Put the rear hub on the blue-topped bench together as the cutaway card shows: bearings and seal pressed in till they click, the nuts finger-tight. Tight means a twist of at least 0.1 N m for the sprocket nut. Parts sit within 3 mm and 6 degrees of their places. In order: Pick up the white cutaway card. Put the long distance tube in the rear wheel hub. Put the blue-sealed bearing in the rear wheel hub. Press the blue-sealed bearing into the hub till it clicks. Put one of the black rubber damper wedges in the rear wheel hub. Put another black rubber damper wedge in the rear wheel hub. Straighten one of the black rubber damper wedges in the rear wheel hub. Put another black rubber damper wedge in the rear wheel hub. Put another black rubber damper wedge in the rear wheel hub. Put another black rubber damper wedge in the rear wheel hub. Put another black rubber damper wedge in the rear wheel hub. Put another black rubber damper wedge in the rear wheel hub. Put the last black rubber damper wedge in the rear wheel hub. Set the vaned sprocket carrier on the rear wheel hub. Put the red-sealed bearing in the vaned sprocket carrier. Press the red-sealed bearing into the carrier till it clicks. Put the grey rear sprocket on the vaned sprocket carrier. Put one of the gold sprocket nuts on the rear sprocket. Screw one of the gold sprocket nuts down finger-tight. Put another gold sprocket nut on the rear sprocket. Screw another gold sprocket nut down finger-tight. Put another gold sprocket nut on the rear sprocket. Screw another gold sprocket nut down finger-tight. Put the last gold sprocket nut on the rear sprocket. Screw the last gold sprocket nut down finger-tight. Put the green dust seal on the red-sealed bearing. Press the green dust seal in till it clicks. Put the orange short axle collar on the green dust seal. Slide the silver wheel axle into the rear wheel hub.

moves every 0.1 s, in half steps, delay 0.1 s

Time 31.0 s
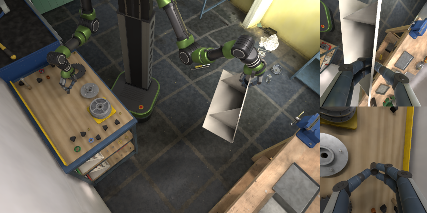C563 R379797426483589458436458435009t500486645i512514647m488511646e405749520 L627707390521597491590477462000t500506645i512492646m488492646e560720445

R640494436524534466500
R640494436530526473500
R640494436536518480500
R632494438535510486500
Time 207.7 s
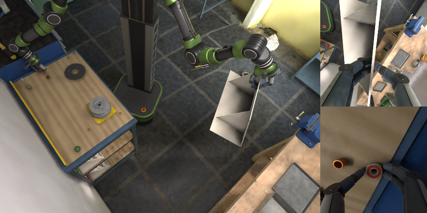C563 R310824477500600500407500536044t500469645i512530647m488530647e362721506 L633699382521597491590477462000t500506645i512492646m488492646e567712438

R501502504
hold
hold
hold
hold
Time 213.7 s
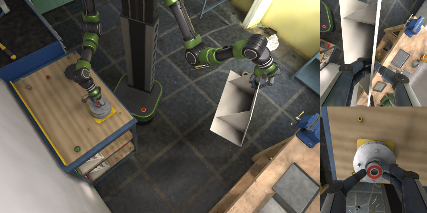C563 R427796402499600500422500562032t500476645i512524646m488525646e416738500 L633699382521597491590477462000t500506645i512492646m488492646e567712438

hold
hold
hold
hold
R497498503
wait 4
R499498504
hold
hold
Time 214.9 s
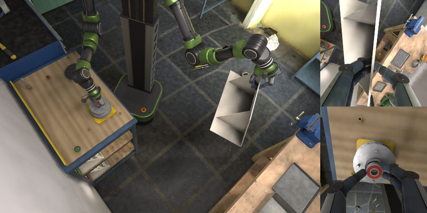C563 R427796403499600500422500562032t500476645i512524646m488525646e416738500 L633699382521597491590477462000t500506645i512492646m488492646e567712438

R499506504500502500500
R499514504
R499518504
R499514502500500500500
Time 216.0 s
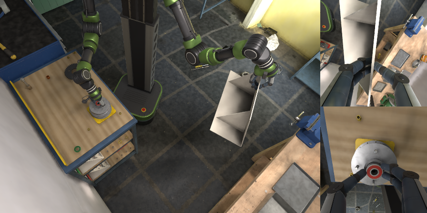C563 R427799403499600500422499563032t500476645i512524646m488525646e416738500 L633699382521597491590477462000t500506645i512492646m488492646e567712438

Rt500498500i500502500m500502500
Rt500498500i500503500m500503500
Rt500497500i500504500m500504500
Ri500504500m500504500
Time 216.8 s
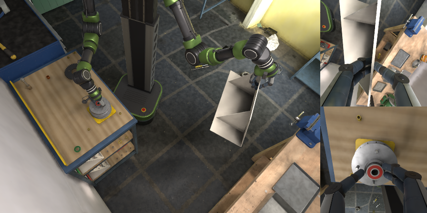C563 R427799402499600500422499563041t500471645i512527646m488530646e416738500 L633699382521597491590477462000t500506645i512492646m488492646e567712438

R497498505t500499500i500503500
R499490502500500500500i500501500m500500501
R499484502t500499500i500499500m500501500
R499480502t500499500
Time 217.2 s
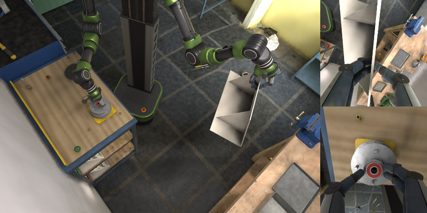C563 R427798403499600500422499563043t500470645i512531647m488529647e416738500 L633699382521597491590477462000t500506645i512492646m488492646e567712438

R499482502
hold
hold
hold
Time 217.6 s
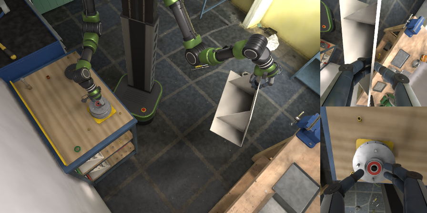C563 R427796403499600500422499563043t500469645i512530647m488530646e416738500 L633699382521597491590477462000t500506645i512492646m488492646e567712438

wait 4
R497492505497500497500t500508500i500492500m500492500
R497484505496500493500t500512500i500488500m500489500
R495478505493500491500t500512500i500488500m500489500
R495478505494500493500t500512500i500488500m500489500
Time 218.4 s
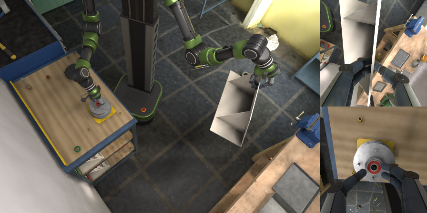C563 R427795403502600499422502563028t500478645i512522647m488523646e416738501 L633699382521597491590477462000t500506645i512492646m488492646e567712438

R497486505496500495500t500505500i500490500m500489500
Rt500505500i500494500m500496500
Rt500504500i500496500m500495500
Rt500503499i500498499m500499499
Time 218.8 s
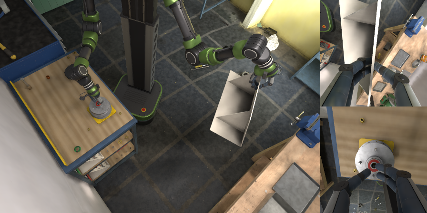C563 R427792403504600497422505563009t500487645i512512647m488513646e416739503 L633699382521597491590477462000t500506645i512492646m488492646e567712438

Rt500508497i500493497m500494498
Rt500502499i500498499m500499499
Rt500505498i500496499m500496499
Rt500507497i500494498m500494498
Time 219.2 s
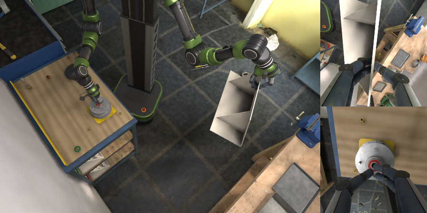C563 R427793403504600497422505563000t500491644i512508645m488510645e416738503 L633699382521597491590477462000t500506645i512492646m488492646e567712438

Rt500508497
R499500502t500494503i500504502m500504502
R499510502t500493503m500504502
R499522502t500494503m500504502
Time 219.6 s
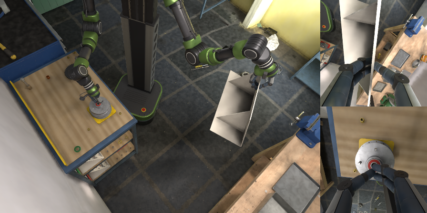C563 R427793403504600497422505563000t500491644i512508646m488509646e416738503 L633699382521597491590477462000t500506645i512492646m488492646e567712438

R497524503m500501501
R497518503
R499514502
R499512502
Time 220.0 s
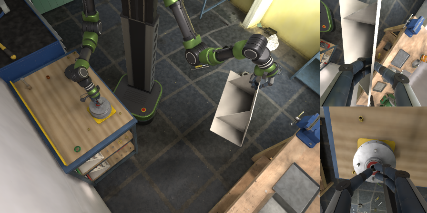C563 R427796403504600497422505563003t500489645i512510647m488510646e415738502 L633699383521597491590477462000t500506645i512492646m488492646e567712438

R499512502
hold
R501510502m500502502
R504510505m500503503
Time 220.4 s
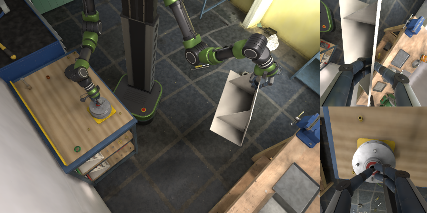C563 R426797403505600497422505563003t500489645i512510647m488508645e415738502 L633699383521597491590477462000t500506645i512492646m488492646e567712438

R506510507
Rm500503503
R505512509m500503503
hold
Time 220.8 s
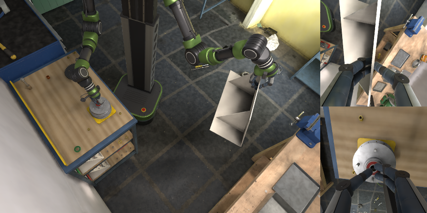C563 R427797403504600497422505563003t500489645i512510647m488509645e416738502 L633699382521597491590477462000t500506645i512492646m488492646e567712438

R502512506m500503504
R499510502m500504504
R496512499
R493512498
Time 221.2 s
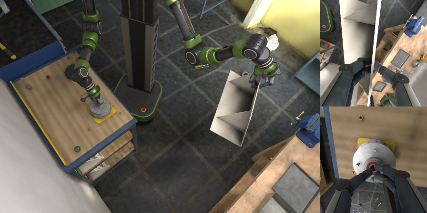C563 R427796403504600497422505562003t500489645i512510647m488508646e416738502 L633699383521597491590477462000t500506645i512492646m488492646e567712438

R494512502m500505504
R497512505m500506504
R502512508
R506512507m500507503
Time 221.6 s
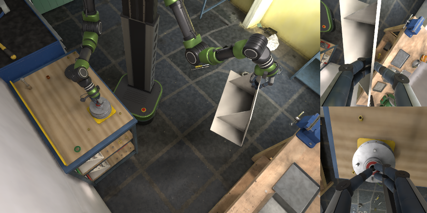C563 R427796403505600497422505563002t500489645i512510647m488508646e415738502 L634699383521597491590477462000t500506645i512492646m488492646e567712438

R504512505m500508503
R501514502
R496512501m500508504
R494512500
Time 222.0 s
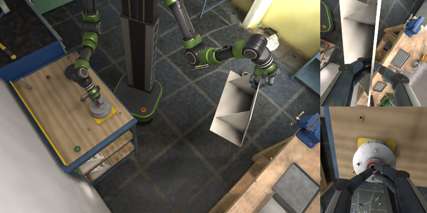C563 R427796403505600497422505563003t500489645i512510647m488509646e416738502 L633699383521597491590477462000t500506645i512492646m488492646e567712438

R494512502
R497512503
R497504503m500508504
R497496503
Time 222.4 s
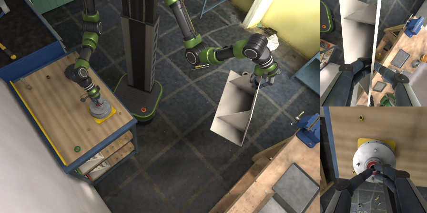C563 R427796403505600497422505563003t500489645i512510647m488509646e415738501 L634699383521597491590477462000t500506645i512492646m488492646e567712438

R497480503m500509504
R497468505
R499470504m500500499
R500482506m500495497
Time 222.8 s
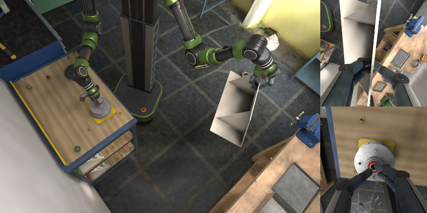C563 R426792403504600497422505563007t500489645i512510647m488517650e416739502 L633699382521597491590477462000t500506645i512492646m488492646e567712438

Rm500494497
Rm500496498
hold
hold
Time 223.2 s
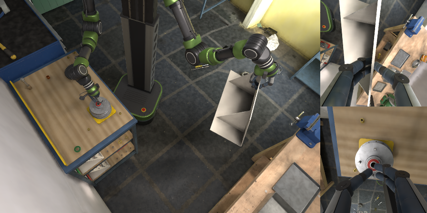C563 R427792403504600497422505563004t500489645i512510647m488511647e416739503 L633699383521597491590477462000t500506645i512492646m488492646e567712438

hold
Rt500491500i500508500m500508500
Rt500483500i500517500m500516500
Rt500480500i500520500m500519500
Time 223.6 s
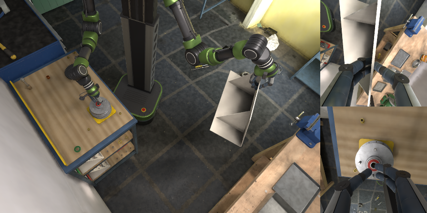C563 R427792403504600497422505563017t500482646i512516647m488517647e416738503 L633699382521597491590477462000t500506645i512492646m488492646e567712438

Rt500486500
Ri500508500
hold
hold
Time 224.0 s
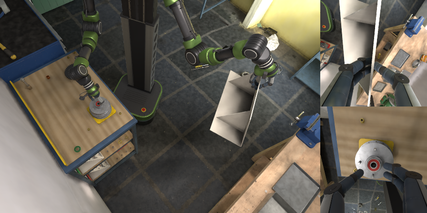C563 R427792403504600497422505563045t500468646i512530647m488530647e416738503 L633699382521597491590477462000t500506645i512492646m488492646e567712438

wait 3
R499502502t500509500i500491500m500491500
R499504502t500512500i500488500m500488500
Rt500512500i500487500m500488500
R499502502t500513500i500487500m500488500
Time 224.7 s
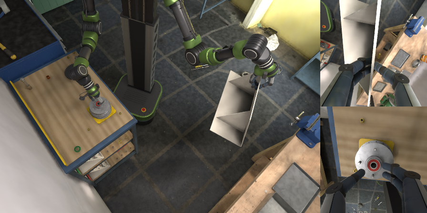C563 R427792403504600497422505563033t500474646i512525647m488525647e416738502 L633699382521597491590477462000t500506645i512492646m488492646e567712438

Rt500503499i500497499m500498499
Rt500511496i500491497m500491497
Rt500505500i500495500m500495500
Rt500503501i500496501m500497501
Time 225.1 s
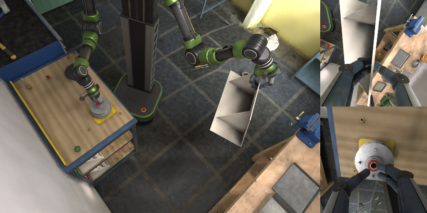C563 R427793403504600497422505563009t500487644i512513645m488514645e416738502 L633699382521597491590477462000t500506645i512492646m488492646e567712438

Rt500500502i500498501m500498501
Rt500506498i500495498m500495498
Rt500515493i500489495m500488495
R499500502t500499500i500501500m500499500
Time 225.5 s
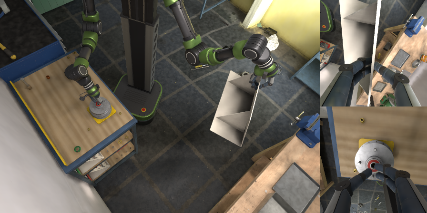C563 R427793403504600497422505563004t500489645i512510646m488511646e416738502 L633699382521597491590477462000t500506645i512492646m488492646e567712438

R499510502t500495502i500503502m500503502
R499520502
R499524502i500502501
R499520502 Lt500479489i500520490m500523487
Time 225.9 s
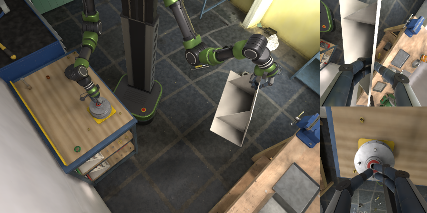C563 R427795403504600497422505563003t500490645i512509647m488510646e416738502 L633699382521597491590477462000t500506645i512492646m488492646e567712438

R499514502
R497512503
hold
R499512502
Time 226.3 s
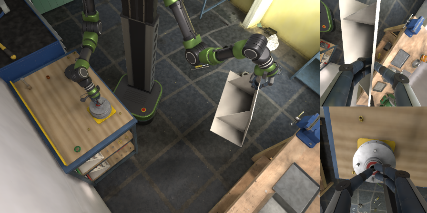C563 R427797403504600497422505563003t500489645i512510647m488509645e415738502 L633699383521597491590477462000t500506645i512492646m488493646e567712438

R501510504m500502502
R504510505m500502503
Rm500502502
R502498508m500500501
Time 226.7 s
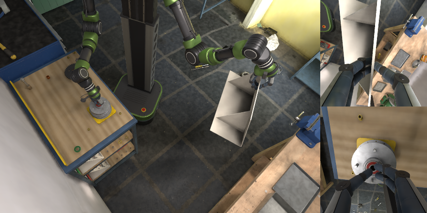C563 R427798403504600497422505563004t500489645i512510647m488510647e416738502 L633699382521597491590477462000t500506645i512492646m488493646e567712438

Rm500499499
hold
R497498503
R493498498
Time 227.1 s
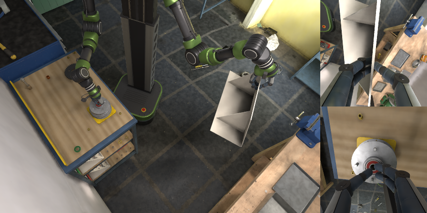C563 R427798404504600497422505563003t500489645i512510647m488510647e416739503 L633699383521597491590477462000t500506645i512492646m488493646e567712438

R492500494
R492500494
R496498499
R500496506
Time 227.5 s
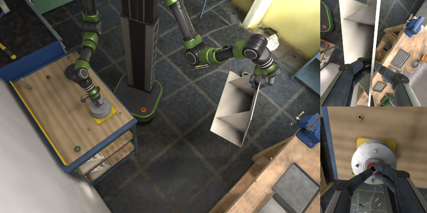C563 R426798403504600497422505563003t500489645i512510647m488510646e415738502 L633699382521597491590477462000t500506645i512492646m488493646e567712438

R503498512
R505498511
R503500503
R499500498
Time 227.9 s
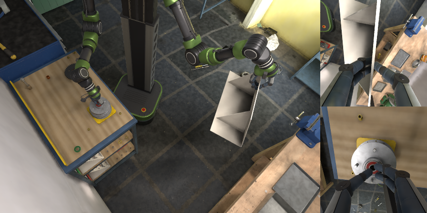C563 R427798404504600497422505563003t500489645i512510647m488510646e416739503 L633699383521597491590477462000t500506645i512492646m488493646e567712438

R495500495
R493498496
R494498500
R497496505
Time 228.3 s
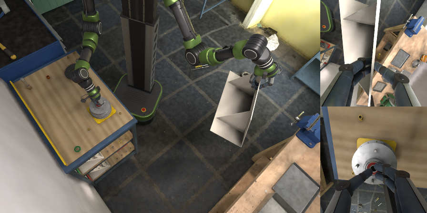C563 R427798403504600497422505563003t500489645i512510647m488510646e415738502 L633699382521597491590477462000t500506645i512492646m488493646e567712438

R500490506
R499482504
R499470502
R499462502
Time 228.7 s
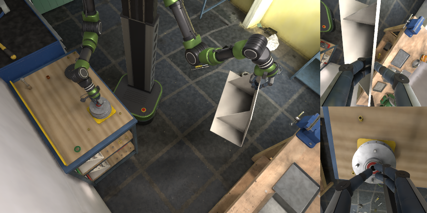C563 R427796403504600497422505563003t500489645i512510647m488510646e416738502 L633699383521597491590477462000t500506645i512492646m488493646e567712438

R499468502
hold
hold
hold
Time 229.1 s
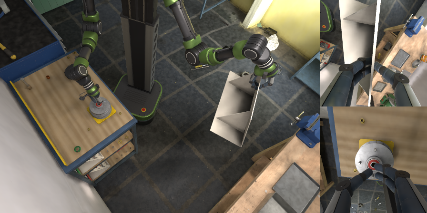C563 R427792403504600497422505563003t500489645i512510647m488510646e416738502 L633699382521597491590477462000t500506645i512492646m488493646e567712438

Rt500495500i500505500m500505500
Rt500487500i500513500m500513500
Rt500480500i500520500m500520500
hold
hold
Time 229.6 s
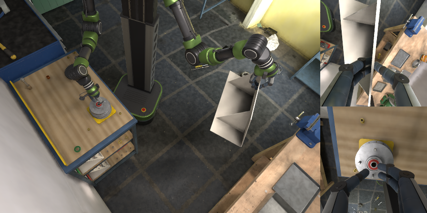C563 R427792403504600497422505563025t500478645i512520647m488520647e416738502 L633699382521597491590477462000t500506645i512492646m488493646e567712438

Rt500496500
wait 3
Lt500478488m500522488
hold
hold
